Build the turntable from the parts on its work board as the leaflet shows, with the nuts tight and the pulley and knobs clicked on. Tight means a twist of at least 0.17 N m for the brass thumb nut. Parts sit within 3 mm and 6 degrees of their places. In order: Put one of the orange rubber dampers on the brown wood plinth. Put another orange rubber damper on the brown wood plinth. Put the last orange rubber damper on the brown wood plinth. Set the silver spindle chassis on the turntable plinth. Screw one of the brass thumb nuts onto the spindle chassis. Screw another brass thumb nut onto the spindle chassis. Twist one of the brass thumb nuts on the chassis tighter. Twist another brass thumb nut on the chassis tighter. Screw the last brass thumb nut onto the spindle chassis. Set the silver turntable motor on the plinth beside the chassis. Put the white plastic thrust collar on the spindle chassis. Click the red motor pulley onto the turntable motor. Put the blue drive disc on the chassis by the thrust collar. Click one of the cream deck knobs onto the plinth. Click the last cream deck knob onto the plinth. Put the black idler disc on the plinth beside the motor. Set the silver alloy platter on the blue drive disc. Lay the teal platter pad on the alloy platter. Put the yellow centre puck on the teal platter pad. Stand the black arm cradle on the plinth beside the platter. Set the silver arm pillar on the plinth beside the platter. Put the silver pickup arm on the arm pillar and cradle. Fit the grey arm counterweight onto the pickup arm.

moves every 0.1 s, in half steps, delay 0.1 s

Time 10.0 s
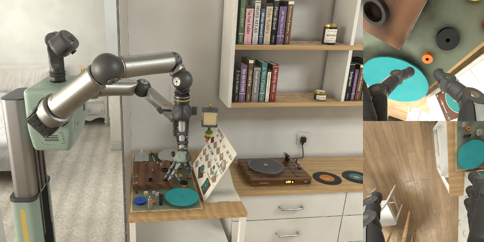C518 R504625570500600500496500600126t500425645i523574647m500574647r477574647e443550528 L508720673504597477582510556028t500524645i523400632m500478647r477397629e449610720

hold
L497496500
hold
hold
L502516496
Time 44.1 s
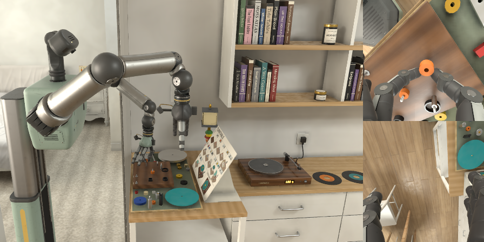C518 R504625570500600500496500600126t500425645i523574647m500574647r477574647e443549528 L455717719495600493559509580012t500520645i523410639m500490646r477411639e405605756

L499498496499500486500
L498500497500500487500t500497499i500499499r500499499
L498502497r500498499
L498502497i500498498m500503499r500497498
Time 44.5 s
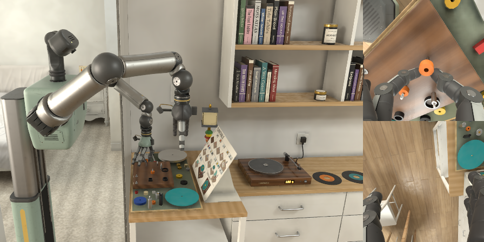C518 R504625570500600500496500600126t500425645i523574647m500574647r477574647e443549528 L456717719502600492560505580012t500520645i523410639m500490646r477410639e400606758

L499502498i500497498
L499502498t500498499r500498499
L497502500m500503499r500498499
L497502500i500499499
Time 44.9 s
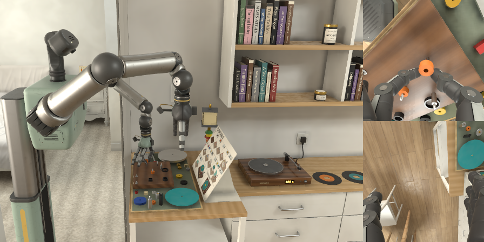C518 R504625570500600500497500600126t500425645i523574647m500574647r477574647e443549528 L456718719503600492560505580012t500519645i523407637m500489646r477407637e400606758

L497504500t500497499m500505498
Li500501501r500501501
Li500502502m500506498r500502501
Lt500497499i500504503m500507497
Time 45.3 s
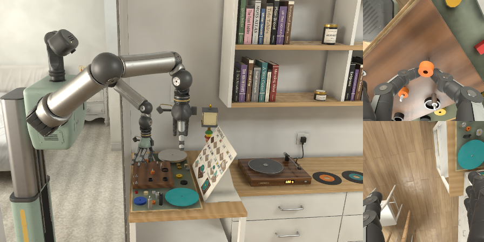C518 R504625570500600500496500600126t500425645i523574647m500574647r477574647e443549528 L456718719503600492560505580012t500519644i523406636m500489646r477406636e400606758

Lt500496499m500508497r500502501
L497500500r500505503
L497498500i500503502r500507504
L497496500i500504502m500508497r500507504
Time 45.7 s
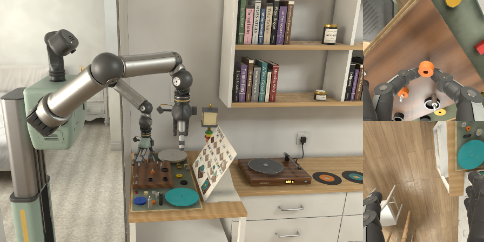C518 R504625570500600500496500600126t500425645i523574647m500574647r477574647e443549528 L456718719503600492560505580011t500519644i523410639m500490646r477409638e400606758

L497494500i500504502r500505503
L496492498
Lt500497499i500502501m500505498r500501500
Li500499499m500504499r500497498
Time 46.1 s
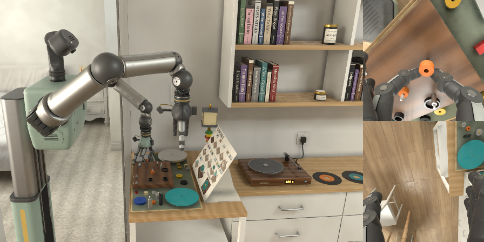C518 R504625570500600500496500600126t500425645i523574647m500574647r477574647e443549528 L455717719503600492560505580011t500519645i523414641m500490646r477416642e400606758

L499496498i500497498r500495497
Li500496498r500495497
Lt500497500m500505498r500496498
hold
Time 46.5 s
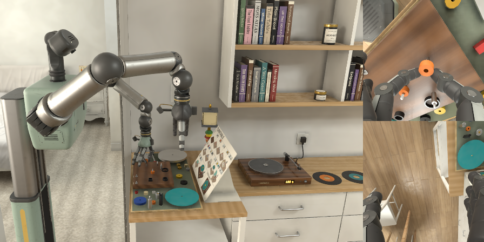C518 R504625570500600500496500600126t500425645i523574647m500574647r477574647e443549528 L455717719503600492560505580012t500519645i523412640m500490646r477413640e400606758

L499498498493500498500i500499499r500498499
L498498501483500495500
L500498503482500494500t500497499m500504499
L498500501i500497498m500502499r500498499
